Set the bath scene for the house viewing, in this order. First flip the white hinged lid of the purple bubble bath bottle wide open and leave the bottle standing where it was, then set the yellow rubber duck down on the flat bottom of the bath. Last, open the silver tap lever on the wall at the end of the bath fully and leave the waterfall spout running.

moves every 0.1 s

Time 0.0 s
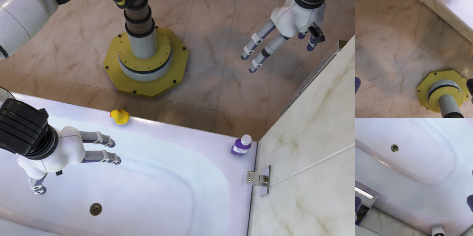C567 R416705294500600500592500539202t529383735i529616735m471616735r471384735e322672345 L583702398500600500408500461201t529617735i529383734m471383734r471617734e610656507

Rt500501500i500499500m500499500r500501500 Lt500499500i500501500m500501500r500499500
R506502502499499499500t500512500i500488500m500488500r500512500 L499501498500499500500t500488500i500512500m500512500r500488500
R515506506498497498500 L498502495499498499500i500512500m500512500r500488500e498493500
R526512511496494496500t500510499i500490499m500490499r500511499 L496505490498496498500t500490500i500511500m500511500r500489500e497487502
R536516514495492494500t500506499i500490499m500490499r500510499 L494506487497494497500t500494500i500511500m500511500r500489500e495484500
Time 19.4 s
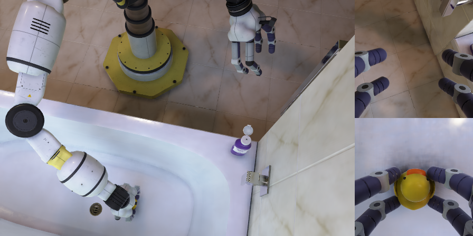C567 R428884283500600502521498598043t530466734i529535734m471537734r471462734e357727341 L574734410545585472447500415096t529561735i529440735m471440735r471561735e616648520

R500508501
hold
hold
R500500500
Rt500507498i500489497m500487497r500512497
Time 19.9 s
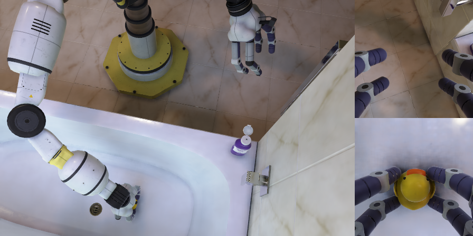C567 R428886283500600500521500598044t530466734i529536734m471538734r471462734e357728341 L574733410545585472447500415096t529561735i529440735m471440735r471561735e616648520

Rt500502499i500496499m500496499r500504499
Rt500499500i500501500m500501500r500499500
Rt500497500i500503500m500503500r500497500
Rt500495500i500505500m500505500r500495500
Rt500484500i500515500m500514500r500486500
Rt500486500m500511500r500488500
Rt500492500i500508500m500506500r500494500
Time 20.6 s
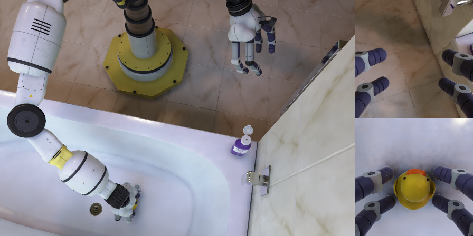C567 R428886283500600500521500598073t530451734i529549734m471550735r471450734e357728341 L574733410545585472447500415096t529561735i529440735m471440735r471561735e616648520

Rt500499501m500501500
hold
R500498500
R500489500
R500476500
R500461500
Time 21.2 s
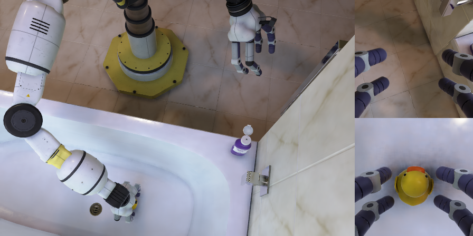C567 R428881283501600499521501598076t530450735i529551734m471551735r471449734e354725340 L574734410545585472447500415096t529561735i529440735m471440735r471561735e616648520

R501452500
R508447500501500498500e480470497
R515447501501500496500
R524452503500500493500
R531457505500500490500
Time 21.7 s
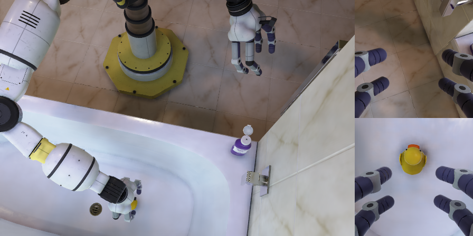C567 R435855284507600497521502598076t530450735i529551734m471551735r471449734e342711339 L574733410545585472447499415096t529561735i529440735m471440735r471561735e616648520

R535461506500500489500
R538460505499500487500
R539461505499500487500
R539462506499499487500
R539462506498499487500e490490502
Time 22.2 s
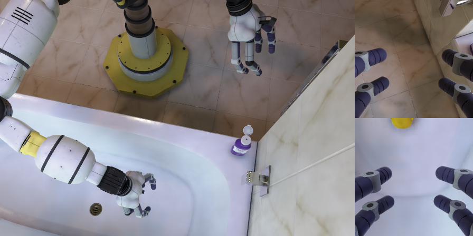C567 R456834287527596493521501598076t530450735i529551734m471551735r471449734e336706341 L574733410545585472447499415096t529561735i529440735m471440735r471561735e616648520

R538462506498500486500
R539462506498500486500
R539463506498500486500
R539463505498499487500
R538463505498499487500
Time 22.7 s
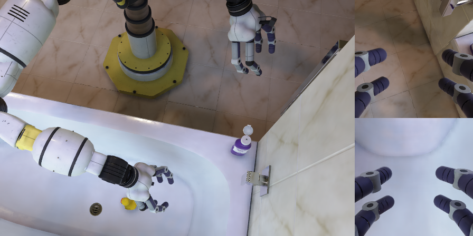C567 R477813289548587489521501598076t530450735i529551734m471551735r471449734e333703341 L574733410545585472447499415096t529561735i529440735m471440735r471561735e616648520

R539462506498500486500
R540462507498500486500e499496500
R539462506498500486500
R540463506497499486500
R539463505497499486500
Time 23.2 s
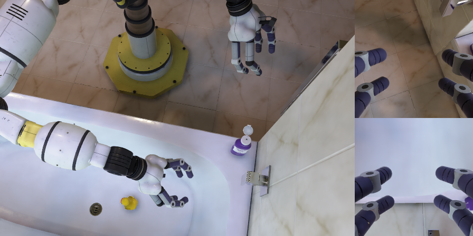C567 R499792292567573485521500598076t530450735i529551734m471551735r471449734e334702341 L574733410545585472447500415096t529561735i529440735m471440735r471561735e616648520

R539463506497500486500
R539462505498500486500
R539464506497500487500e511502496
R541464506497500486500
R541464506497500486500
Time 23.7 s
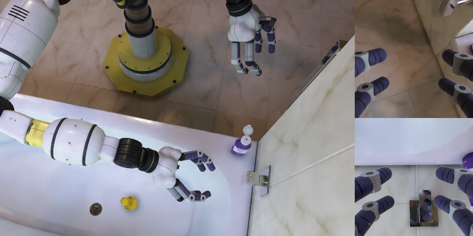C567 R521772295581555483521500598076t530450735i529551734m471551735r471449734e340703339 L574734410545585472447500415096t529561735i529440735m471440735r471561735e616648520

R541467505497500487500
R541472505497500487500
R533482504498500490500
R523489502498500492500e513512499
R512495501e506508500
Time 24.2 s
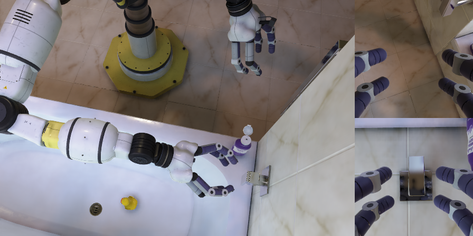C567 R538759298590540482520500598076t530450735i529551734m471551735r471449734e349709337 L574733410545585472447500415096t529561735i529440735m471440735r471561735e616648520

R503498499
hold
hold
R511505500t500506500i500495500m500495500r500505500
R523509499
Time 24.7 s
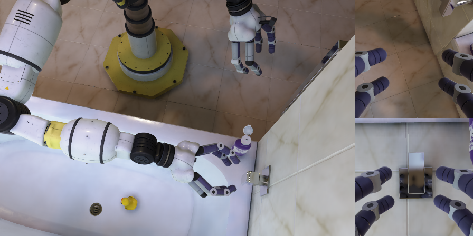C567 R541758297591537481520500598073t530451735i529550734m471550735r471450734e350711337 L574733410545585472447500415096t529561735i529440735m471440735r471561735e616648520

R536515497t500506500i500495500m500495500
R540516493t500506500i500495500m500495500r500504500e541515497
R534515493t500506500i500495500m500495500r500504500e536512498
R525509494t500506500i500495500m500495500r500504500e525511500
R512506497t500506500i500495500m500495500r500504500e512509501
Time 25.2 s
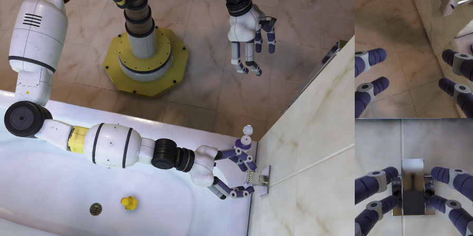C567 R559765295591537482520500598054t530462735i529542734m471542735r471457734e368715335 L574734410545585472447500415096t529561735i529440735m471440735r471561735e616648520

Rt500506500i500496500m500495500r500504500e504505501 L500500500
R500500499t500506500i500496500m500495500r500504500
Rt500506500i500496500m500495500r500504500
Rt500506500i500496500m500495500r500504500
Rt500500499i500496500m500495500r500504500
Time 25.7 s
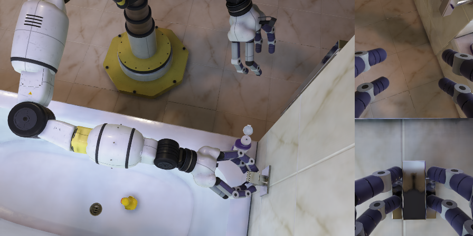C567 R560765295591538481520500598040t530470735i529535734m471534735r471463734e369716335 L574734410545585472447500415096t529561735i529440735m471440735r471561735e616648520

Ri500496500m500499500r500504500
Ri500496500r500504500
Ri500496500m500501500r500504500
Rt499500500i500496500r500499500
R500499500501500504500t500509497i500487496m500485496r500513496
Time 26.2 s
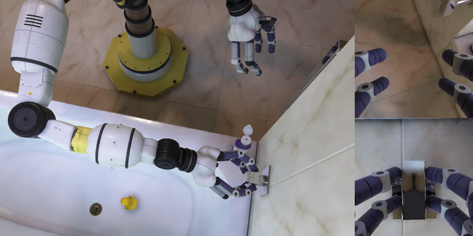C567 R560766295591538481521500598037t529468734i529531735m471534735r471466734e369717336 L574734410545585472447500415096t529561735i529440735m471440735r471561735e616648520

R499497500502500508500t500520493i500473489m500470489r500528490
R498495500503500512500t500528489i500462483m500460483r500540484
R497494500503500515500r500538484
R498493500504500518500 L500500500
R498492500504500519500e526468494
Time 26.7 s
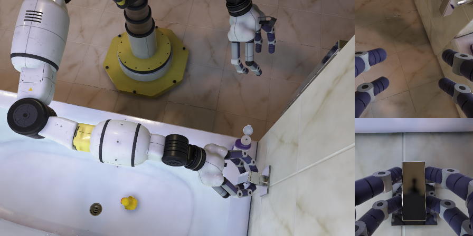C567 R559765295580557483521500598033t529471734i529529734m471531734r471469733e376705333 L574734410545585472447500415096t529561735i529440735m471440735r471561735e616648520

R498492500504500519500r500537485e531468495
R499492500504500519500
R499492500504500519500
R500492500504500518500
R500493500503501516500
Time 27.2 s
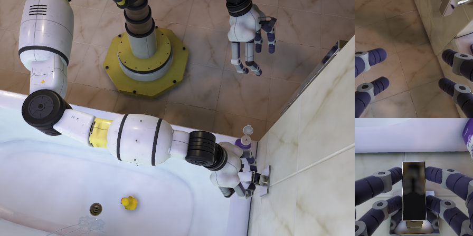C567 R557763296554584490520499598033t529471734i529529734m471531734r471469733e395691332 L574734410545585472447500415096t529561735i529440735m471440735r471561735e616648520

R500494500502501515500
R500494500502500512500
R500495500501500510500
hold
hold
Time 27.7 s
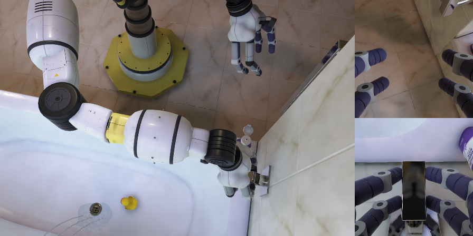C567 R557762296540591492521500598033t529471734i529530734m471531733r471469733e409685334 L574734410545585472447500415096t529561735i529440735m471440735r471561735e616648520

R499497500500500502500
hold
hold
hold
hold
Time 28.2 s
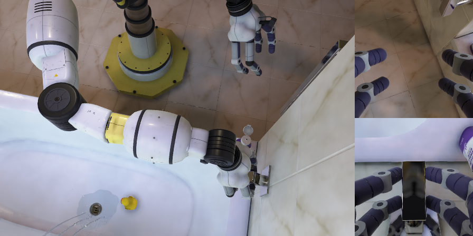C567 R557762296540591492521500598033t529471734i529530734m471531733r471469733e409685334 L574734410545585472447500415096t529561735i529440735m471440735r471561735e616648520

Ri500462482
Rt500516494i500476491m500476492r500523492
Rt500503499i500496499m500496499r500504499
Rt500498500i500502500m500501500r500499500
Rt500496500i500503500m500503500r500497500
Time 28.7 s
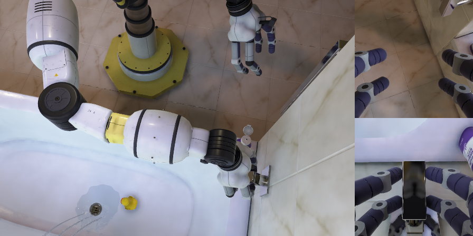C567 R556761296539592492521500598038t529469734i529532735m471534734r471467734e409685334 L574733410545585472447500415096t529561735i529440735m471440735r471561735e616648520

Rt500492500i500508499m500507500r500492500
Rt500488500i500513499m500512500r500487500
Ri500510500m500509500r500491501
Rm500504500r500497500
R498497501500500499500r500500501
